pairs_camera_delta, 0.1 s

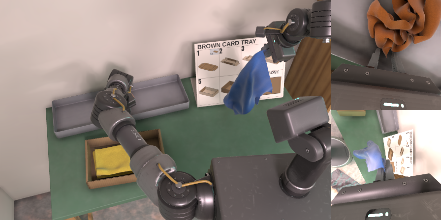R 307 -175 1020, -26 24 94, -20 -96 19, 2. L -188 22 1480, 0 48 88, 84 -48 27, 32. Base. Camera 1203, -2 -61 -79

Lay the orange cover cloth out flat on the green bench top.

R: position x=+0 y=+0 z=+0 grip=+2 | L: position x=+0 y=+0 z=+0 grip=-10
